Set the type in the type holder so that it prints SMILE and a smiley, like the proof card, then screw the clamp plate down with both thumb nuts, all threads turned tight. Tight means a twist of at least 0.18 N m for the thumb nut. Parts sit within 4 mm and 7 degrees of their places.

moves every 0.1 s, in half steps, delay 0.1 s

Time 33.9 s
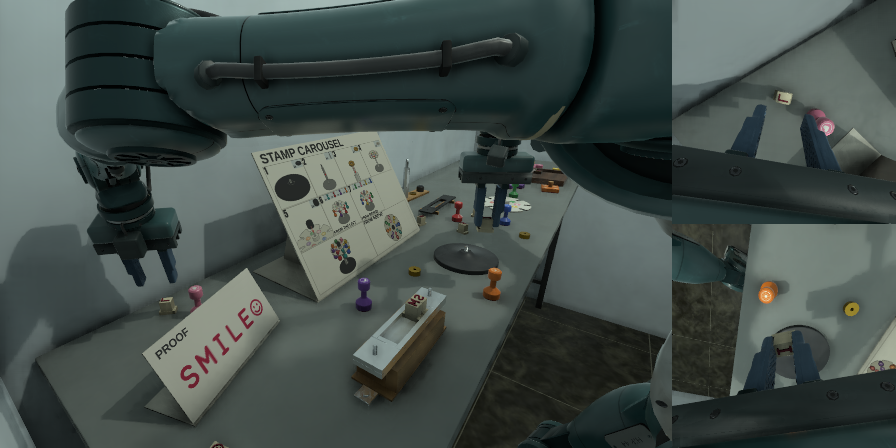C522 R567564394501600500402501520019e627519444 L424578375496597526599499517040e473503306

R408498408499528502500e373488451
R410496408499528502500e384476444
R408498408499530502500
R408502412499530502500
R410508413499530502500
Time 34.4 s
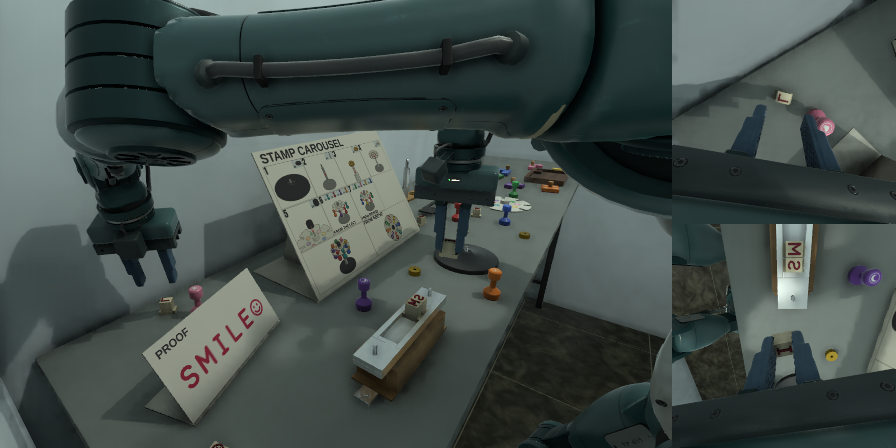C522 R542564369501600500411501545019e592517429 L424578375496597526599499517040e473503306

R418514422499528502500
R438520442499520502500
R463522466499510502500
R484522486499504504500
R494522498
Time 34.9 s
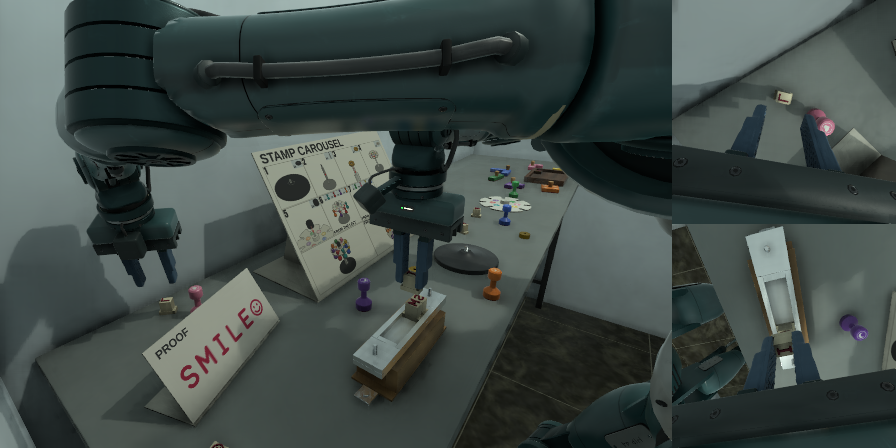C522 R526569353501600500421500561019e576518409 L424578375496597526599499517040e473503306

R500522500
R502518501
R502510501
hold
hold
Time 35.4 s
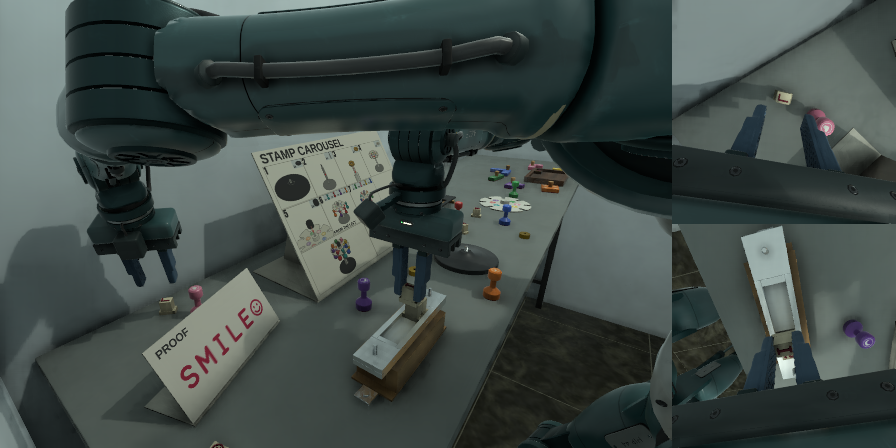C522 R526573353499600500421500561019e576521409 L424578375496597526599499517040e473503306

R497508497500502500500
R495514496
R497516497
R499516497
R501516498
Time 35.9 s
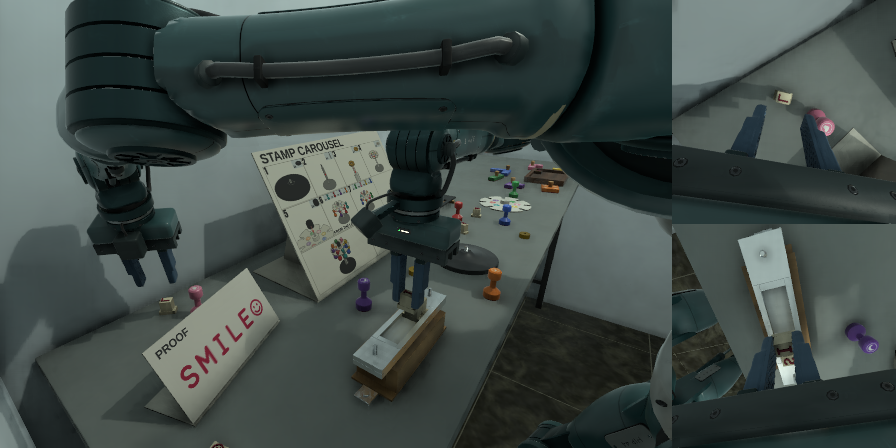C522 R525576352500600500421500562019e576522408 L424578375496597526599499517040e473503306

R500514500
R502512501
R502510501
R500510500
R500510500
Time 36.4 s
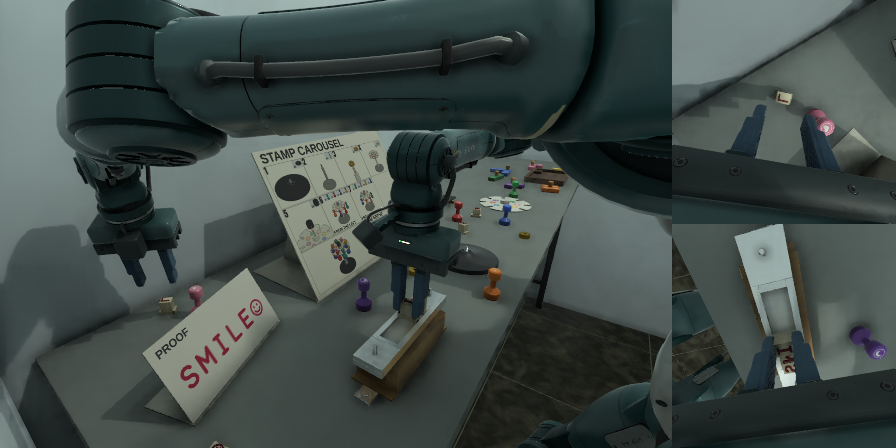C522 R525579352499600500421500562019e576523408 L424578375496597526599499517040e473503306

R500508500
R501508503
R503510503
R502508505
hold
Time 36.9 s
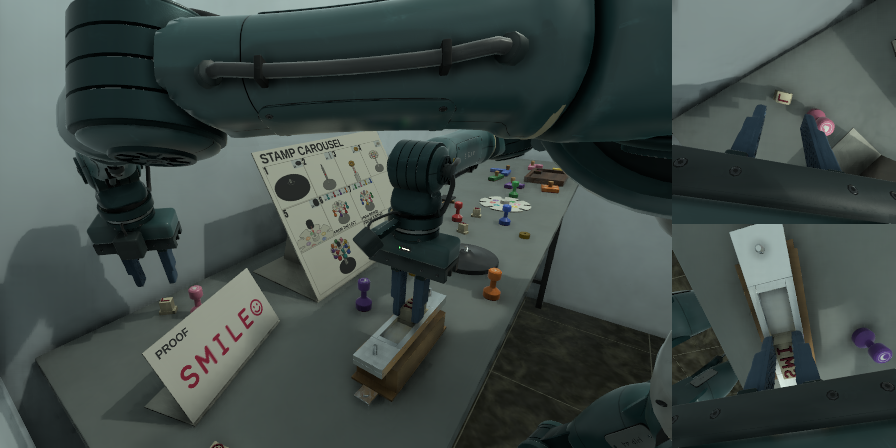C522 R525582353499600500421500562019e577524408 L424578375496597526599499517040e473503306

hold
R500500500500500500500
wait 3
R500500500500500500515
R500500500500500500511
hold
hold
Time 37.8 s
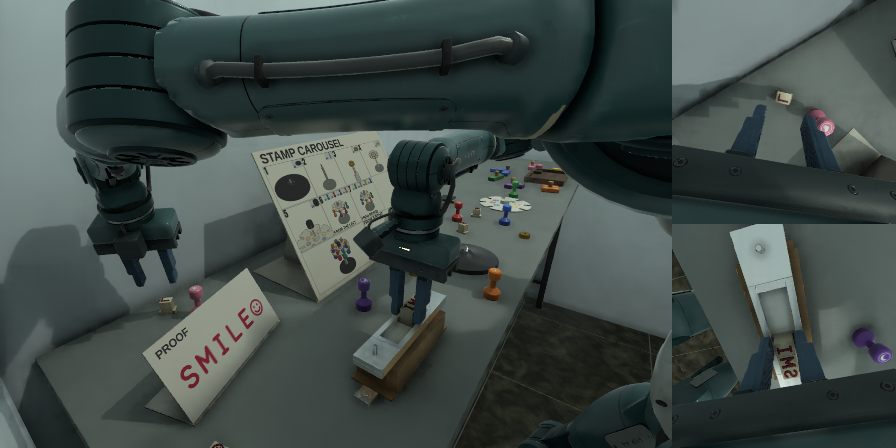C522 R525582353499600499421500562030e577525408 L424578375496597526599499517040e473503306

hold
hold
L497516508
L495534513500502500492
L494548521
L492548523
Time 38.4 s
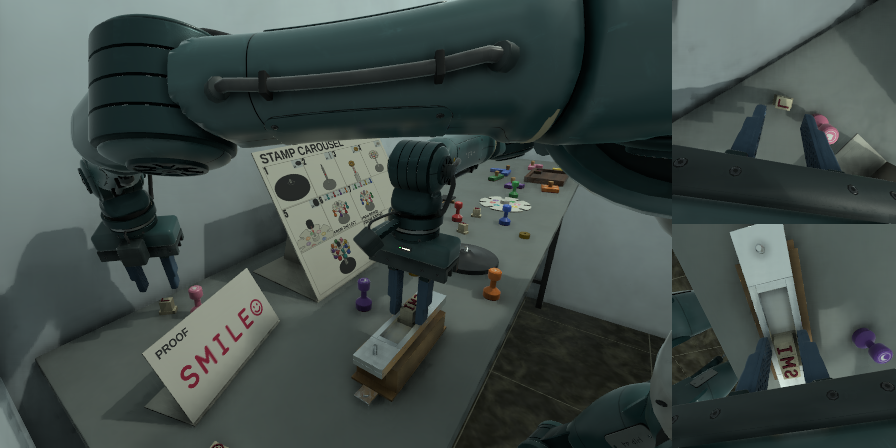C522 R525582353499600499421500562030e577525408 L423583377497597526599499516040e473505309

L496544518
L499536510499502502500
L500526506
L500518506
L499512504
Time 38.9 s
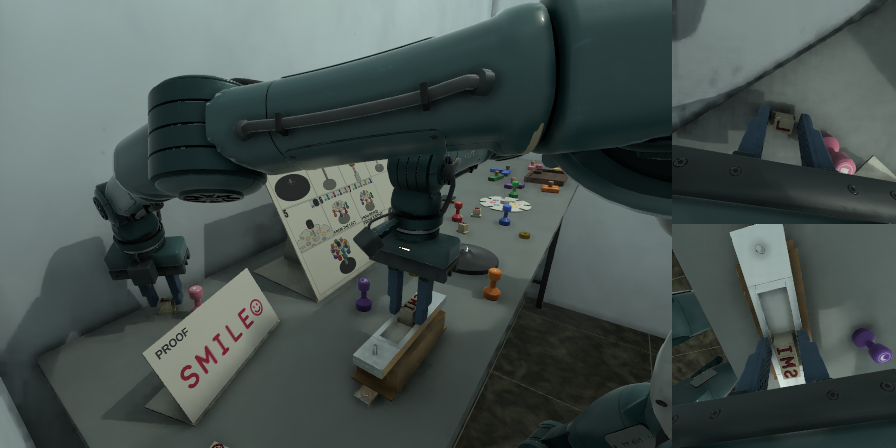C522 R525582353499600499421500562030e577525408 L422593380496597525599500515032e476513318

hold
hold
L501500498500498500476
hold
L500498500500500500500
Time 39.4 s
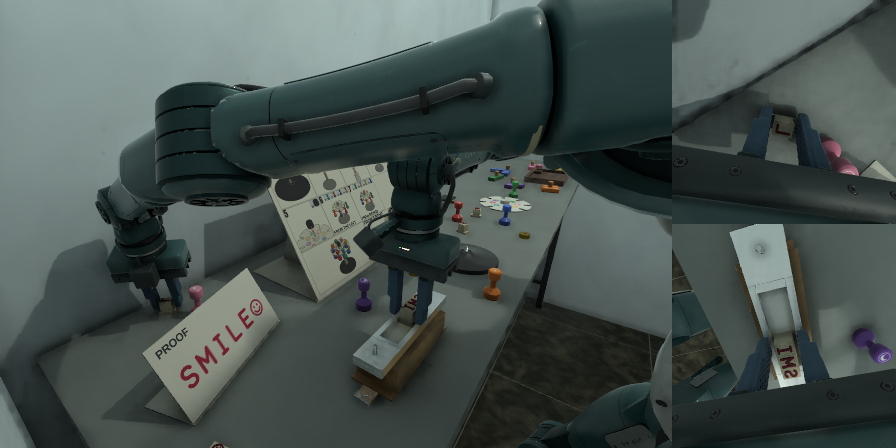C522 R525582353499600499421500562030e577525408 L423594381496597525599500516022e476514319

hold
L500500500
hold
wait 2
R501482503501500498500 L500478494
R501462509501502498510 L502454488500506500500
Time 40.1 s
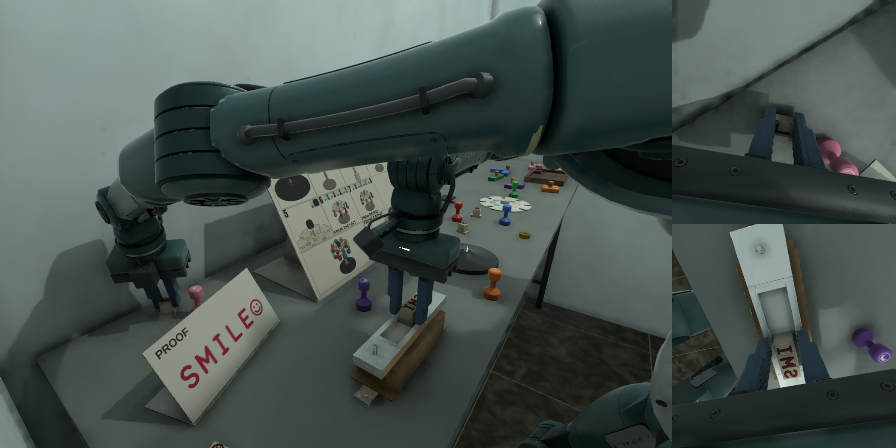C522 R526581353499600499421500562030e577525408 L423594381496597525599500516019e476514319

R510452531500512500500 L509430482500534500500
R522452563500524500500 L520414480500564500500
R530466596500542500500 L538412484501582498500
R534480614500558500500 L555416490499592497500
R535490623501562498500 L571428498498596499500
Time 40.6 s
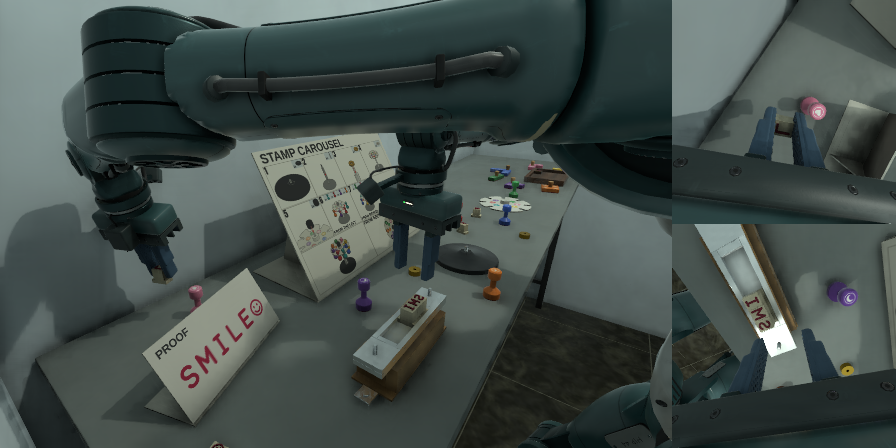C522 R530570369499600500439500579040e583520419 L428573376509597525594500467019e473504309

R535494621501554498500 L582442504500598500500
R535498621501548498500 L594456510501596498500
R534502625500548500500 L605464514499596497500
R532502624500546500500 L615474518498594499500e503480510
R534502625500546500500 L622478514500596500500e502480513
